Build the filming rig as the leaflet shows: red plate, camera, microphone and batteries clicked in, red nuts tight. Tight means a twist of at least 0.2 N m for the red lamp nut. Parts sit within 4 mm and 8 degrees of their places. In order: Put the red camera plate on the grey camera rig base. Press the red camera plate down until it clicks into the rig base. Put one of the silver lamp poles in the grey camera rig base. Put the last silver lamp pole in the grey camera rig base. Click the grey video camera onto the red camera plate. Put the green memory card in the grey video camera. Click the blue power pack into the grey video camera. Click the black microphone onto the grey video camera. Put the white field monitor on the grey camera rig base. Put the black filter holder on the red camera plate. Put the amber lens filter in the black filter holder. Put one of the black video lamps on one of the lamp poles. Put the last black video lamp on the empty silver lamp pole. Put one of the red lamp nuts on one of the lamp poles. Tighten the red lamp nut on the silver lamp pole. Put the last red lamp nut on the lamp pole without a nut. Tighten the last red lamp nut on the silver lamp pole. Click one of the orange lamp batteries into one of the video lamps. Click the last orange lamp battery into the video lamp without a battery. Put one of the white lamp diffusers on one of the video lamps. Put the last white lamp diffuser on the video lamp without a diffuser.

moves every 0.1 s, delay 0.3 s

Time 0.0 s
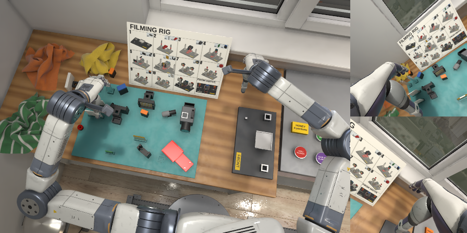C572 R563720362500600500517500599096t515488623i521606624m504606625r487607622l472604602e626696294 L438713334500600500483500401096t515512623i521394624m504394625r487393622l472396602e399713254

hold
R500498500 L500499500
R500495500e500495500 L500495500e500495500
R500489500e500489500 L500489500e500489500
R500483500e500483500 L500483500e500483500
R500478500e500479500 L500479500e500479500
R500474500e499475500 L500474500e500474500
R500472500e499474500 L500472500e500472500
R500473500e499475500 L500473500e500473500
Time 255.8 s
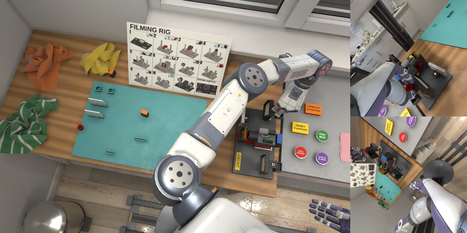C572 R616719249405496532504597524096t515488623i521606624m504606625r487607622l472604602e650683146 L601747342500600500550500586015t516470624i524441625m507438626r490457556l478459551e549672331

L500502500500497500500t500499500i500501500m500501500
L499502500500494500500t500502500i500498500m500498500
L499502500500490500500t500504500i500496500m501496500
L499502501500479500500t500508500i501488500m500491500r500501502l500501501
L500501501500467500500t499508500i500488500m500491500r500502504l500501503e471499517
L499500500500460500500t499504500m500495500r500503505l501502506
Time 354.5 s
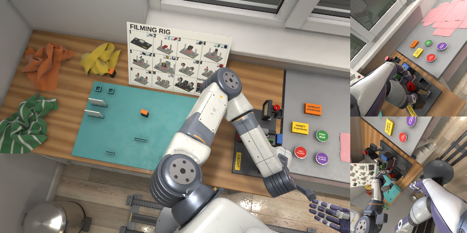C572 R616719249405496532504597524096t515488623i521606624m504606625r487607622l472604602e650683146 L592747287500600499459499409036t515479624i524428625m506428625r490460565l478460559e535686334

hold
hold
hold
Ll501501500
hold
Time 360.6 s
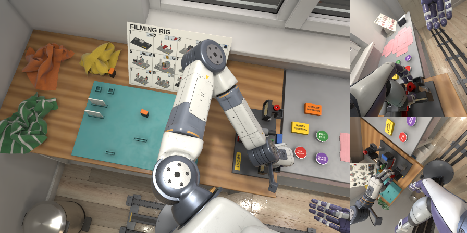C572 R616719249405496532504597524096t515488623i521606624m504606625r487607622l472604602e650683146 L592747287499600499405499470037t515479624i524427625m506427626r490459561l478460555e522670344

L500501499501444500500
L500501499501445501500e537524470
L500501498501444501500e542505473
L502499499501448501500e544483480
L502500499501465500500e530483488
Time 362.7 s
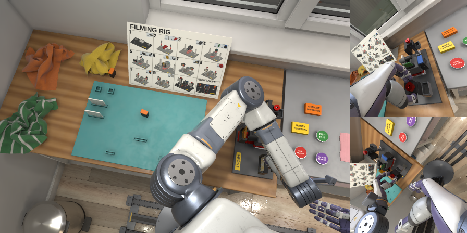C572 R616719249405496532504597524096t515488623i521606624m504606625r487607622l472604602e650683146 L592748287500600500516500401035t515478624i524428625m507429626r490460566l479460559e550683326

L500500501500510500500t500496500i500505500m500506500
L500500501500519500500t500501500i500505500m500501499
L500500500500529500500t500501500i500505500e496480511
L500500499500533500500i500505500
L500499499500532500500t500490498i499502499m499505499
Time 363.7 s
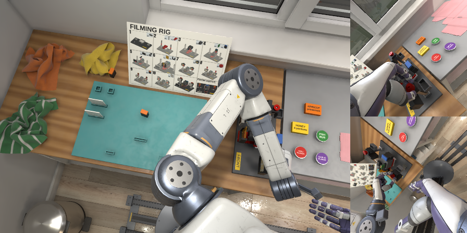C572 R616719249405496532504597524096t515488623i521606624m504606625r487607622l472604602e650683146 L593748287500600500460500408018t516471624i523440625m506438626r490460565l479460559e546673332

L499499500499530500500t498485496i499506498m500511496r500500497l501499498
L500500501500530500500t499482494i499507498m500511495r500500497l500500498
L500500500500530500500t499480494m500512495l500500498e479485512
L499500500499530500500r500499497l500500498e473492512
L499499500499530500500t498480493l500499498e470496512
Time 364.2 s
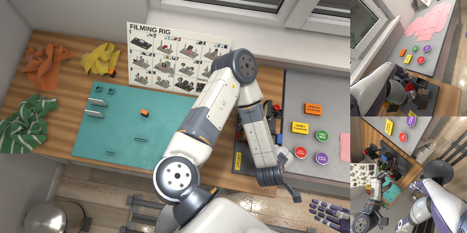C572 R616719249405496532504597524096t515488623i521606624m504606625r487607622l472604602e650683146 L592748287500600500418500442016t517471624i523440625m506438626r490460560l479459554e538661339

L500499501499529500500e472497510
L500500501500529500500e477493509
L500499501500530500500r499499499e483489506
L500499500499529500500e487489504
L500499501499522500500t496481494i499508497r500498499
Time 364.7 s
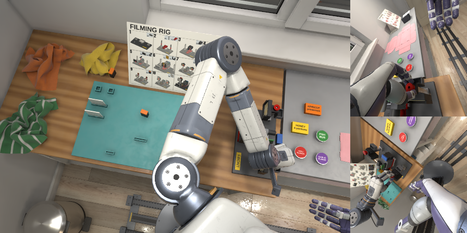C572 R616719249405496532504597524096t515488623i521606624m504606625r487607622l472604602e650683146 L592748287499600500401499488016t517470624i524440625m507438626r490459557l478459551e526658344

L500499501499515500500
L500500500500511500500e501493500
L500500499500497500500e499502501
Lt495481494i498510497
R500499500 L499500500
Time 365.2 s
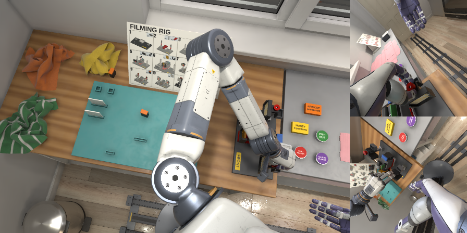C572 R616719249405496532504597524096t515488623i521606624m504606625r487607622l472604602e650682146 L592748287500600500403500524016t518470624i524439625m506439626r490457556l478458551e523654345

hold
hold
L499500500t497488496i499505498m500507497
L499501500500501500500t499498500i500501500m500501500
L498501500500502500500t500502500i500498500m500498500
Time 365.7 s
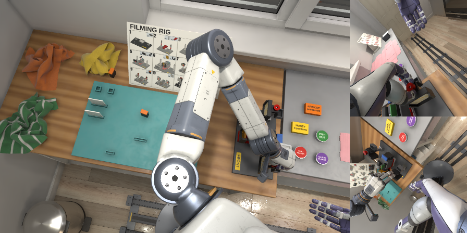C572 R616718249405496532504597524096t515488623i521606624m504606625r487607622l472604602e650683146 L592748287500600500402500521016t517470624i524439625m506439626r490457556l478458551e523655345

L499501501500503500500t500504500i500496500m500496500
L499501501500507500500t499507500i500491500m500491500r500501501l500501501
L500500500500510500500t499508500i500490500m500489500r500501502l500501504
L501499500500509500500t499504500i500493500m500493500r500502506l500501503
Li499498500m500498500r500501504l501501506
Lt499499500r500501507
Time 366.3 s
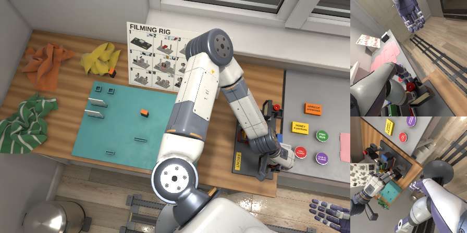C572 R616718249405496532504597524096t515488623i521606624m504606625r487607622l472604602e650683146 L592748287500600500403500525026t517475625i524434626m507434626r490457556l478459551e523654345

hold
Lr500501503l500500502
Lr500500502
hold
L499500500
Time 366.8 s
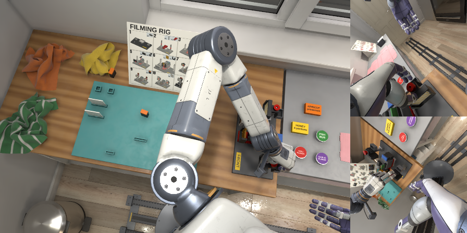C572 R616718249405496532504597524096t515488623i521606624m504606625r487607622l472604602e650683146 L592748287500600500406500533036t515479625i523428626m507428626r490459564l479460558e524651345

hold
hold
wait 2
Re499500500 Le493510502
Le485521503
Le480528503
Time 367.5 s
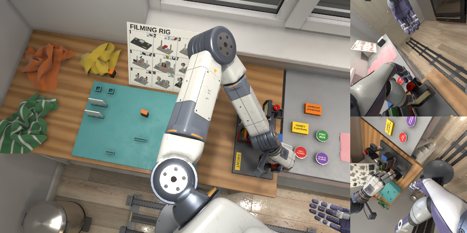C572 R616718249405496532504597524096t515488623i521606624m504606625r487607622l472604602e650683146 L592748287500600500406500533035t515478625i523428626m507428626r490459566l479460559e524651345

Le478531502
L500500500e478530501
Le478530500
Le479532497
Le478533496
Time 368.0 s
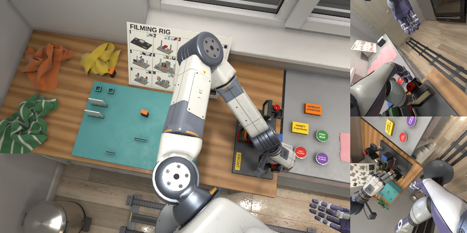C572 R616718249405496532504597524096t515488623i521606624m504606625r487607622l472604602e650683146 L592748287500600500406500533035t515478625i523428626m507428626r490459566l479460559e515663346

Le480533494
Le481532492
Le482533490
Le482533488
Le484533486
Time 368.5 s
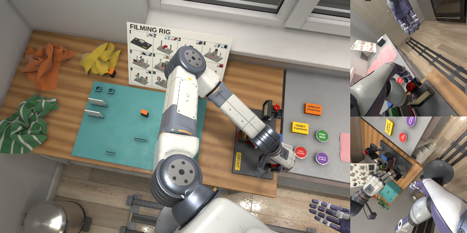C572 R616719249405496532504597524096t515488623i521606624m504606625r487607622l472604602e650683146 L592748287500600500406500533035t515478625i523428626m507428626r490459566l479460559e507675345

Le485532485
Le486532483
Lt500492500i500508500m500508500e488530483
Lt500487500i500513500m500513500
Lt500487500i500513500m500513500
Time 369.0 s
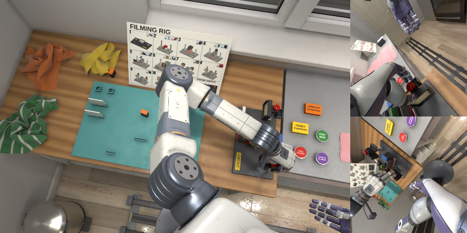C572 R616719249405496532504597524096t515488623i521606624m504606625r487607622l472604602e650683146 L592748287500600500406500533035t515478625i523428626m507428626r490459566l479460559e499690339

Lt500493498i500504499m500504498r500500499
Lt502476491i498510496m499509494r500500497l500500498
Lt505462481i497516492m499516490
L500500500500502500500t506459478i497520491m499520489r500500497l501500497
L500499500500507500500t504468485i498516493m499517492r500500497
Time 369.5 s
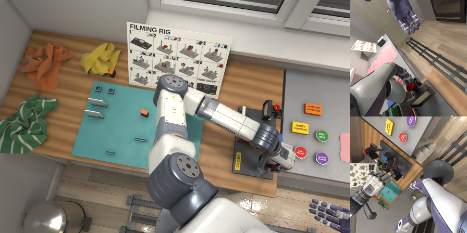C572 R616718249405496532504597524096t515488623i521606624m504606625r487607622l472604602e650683146 L592748287500600500406500533019t515471625i524438626m507437626r490459566l479460559e497698334

L500499500500512500500t502473489i497514495m498516493l501499498
L500499500500516500500t502473488r500500497l500500498
L500499501500519500500l500500498
L500499501500521500500t501473488r499500497l500500498
L500499500500521500500
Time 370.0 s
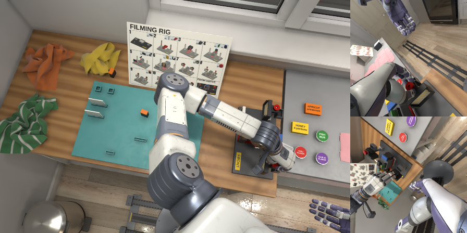C572 R616718249405496532504597524096t515488623i521606624m504606625r487607622l472604602e650683146 L592748287500600500410500543015t517468624i524438625m506436625r491459561l479460556e497697335

L499499499500520500500t498469485i498517493m500516492r500499498l500499498
L499499500500519500500t499465483i497520492m500517492r500499498l500499498
L499499500500518500500t499462479i497523490m500518490
L500499499500516500500t498462480r500499499l500499499
L499499499500512501500m499518491
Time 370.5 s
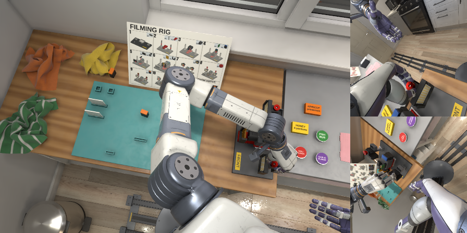C572 R616719249405496532504597524096t515488623i521606624m504606625r487607622l472604602e650683146 L592748287500600501428500570015t520467624i524436625m506438625r490459558l478459553e501692338

L499499499500508501500t496462480i496522491r500498499
L499499499500506500500
L499499500500506500500
L498499500500506500500t495461479i494521491m497516492
L499500500500498500500
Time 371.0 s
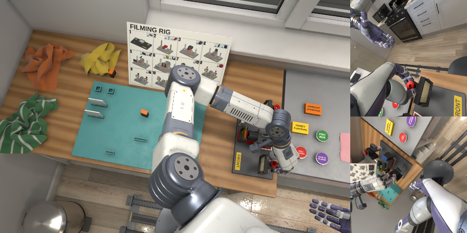C572 R616719249405496532504597524096t515488623i521606624m504606625r487607622l472604602e650683146 L592748287500600501445500583014t521468624i527438625m508439624r490457556l478458551e506691338

hold
Lt495463480m499517491
hold
hold
Lt498464481i495519492m502520490
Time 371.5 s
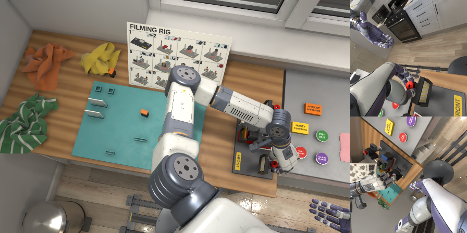C572 R616718249405496532504597524096t515488623i521606624m504606625r487607622l472604602e650683146 L592748287500600500444500583014t518467624i525437625m505438625r490457556l478458551e506691338

L501499499t498474488i496513495m502516493
L502498498500500500500t499492498i499504499m500505499
L502498498500498500500t500501500i500499500m498500500
L502498499500495500500t500503500i501497500m499497500
L501498500500488500500t499505500i500495500m499495500
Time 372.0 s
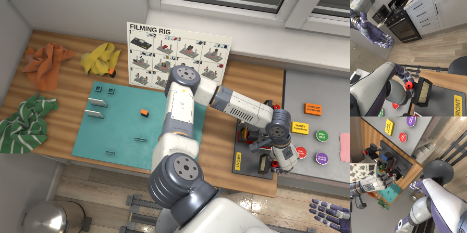C572 R616718249405496532504597524096t515488623i521606624m504606625r487607622l472604602e650683146 L592748287500600500444500583015t517467624i525439625m505436625r490457556l478458551e506691338

L500499500500473500500t498510500i500490500m500490499r500501502l500500503
L500500500500459500500i498492500m502493499r500502506l501502505
L499500499500451500500m502498500r500502504l501503504
L500499499500454500500t500502500r500501506l501502504
L500500499500469499500m501501500r500501505l500501504
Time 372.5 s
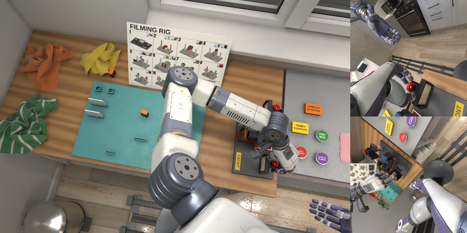C572 R616719249405496532504597524096t515488623i521606624m504606625r487607622l472604602e650683146 L593748287500600501421499561034t516477624i525429625m504427625r490458558l478459554e501693338

L501500500500486499500l500500503
Lm501500500
Lr500500501
hold
L499500500500500500500
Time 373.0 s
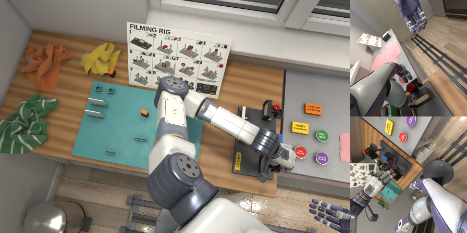C572 R616718249405496532504597524096t515488623i521606624m504606625r487607622l472604602e650683146 L593747286500600500402500521036t515479624i524428625m506428625r490460565l479461559e497699333

L499501500500498500500
L499501501
L499501501
hold
hold
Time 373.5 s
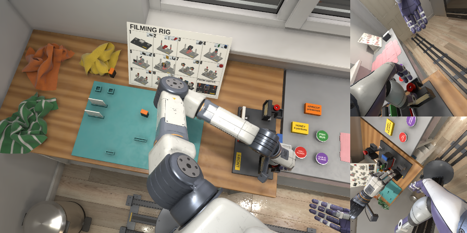C572 R616718249405496532504597524096t515488623i521606624m504606625r487607622l472604602e650683146 L592748287500600500402500520036t515479624i524428625m506428625r490460566l479461559e497700333

Lm500501500
Lt500489500i500511500m500512500
hold
Lt499490500i500511500m500512500
L499501500t500499500i500504500m500501499
Lt500493498i499502499m499504498
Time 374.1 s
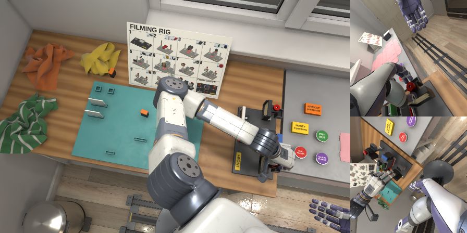C572 R616718249405496532504597524096t515488623i521606624m504606625r487607622l472604602e650683146 L592748287500600500402500520025t515474624i524433625m507434626r490460566l479461559e496700333

L499501500500502500500t502475491i498509496m499511494r500500498l500500498
L500500500500506500500t505462482i497517493m499519491r500500497
L501500500500511500500t506460480i497520492m499521489l501500497
L501500500500514500500i496521492m499522489r500500497
L500500500500515500500t504461480m498522489r500500497l501499498
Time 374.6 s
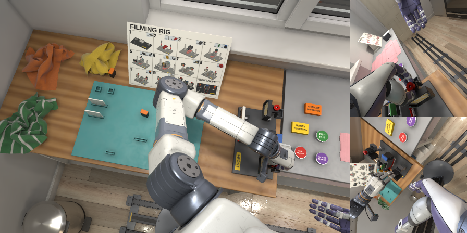C572 R616718249405496532504597524096t515488623i521606624m504606625r487607622l472604602e650683146 L592748287500600500402500521016t515469624i524438625m506438625r490460565l479461558e496700333

L500500500500514500500i495521491l500499498
L500500500500512500500t502468485i496520492m504513493r500500497l500500498
L500500500500510500500t499474489i497518493m503510495l500500498
L500500500500509500500t497471488i497520492m502511495r499499497l500499498
L500500499500509500500t496467485i497523491m501513494l500499498
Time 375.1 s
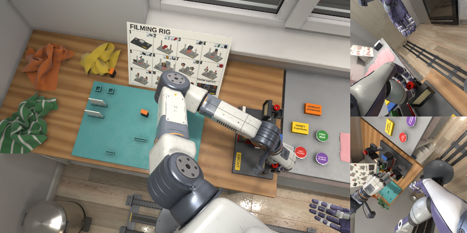C572 R616718249405496532504597524096t515488623i521606624m504606625r487607622l472604602e650683146 L592748287500600500409500542012t519467623i524437626m502443624r491460561l479460555e498696336

L500500500500509500500t496464481i496525489m501514492l500499498
L500500499500508500500t496462480m501515492r500499499
Lt495462480i496525489l500499499
L500500499500504500500t494462480r500499499
L499500499500503501500
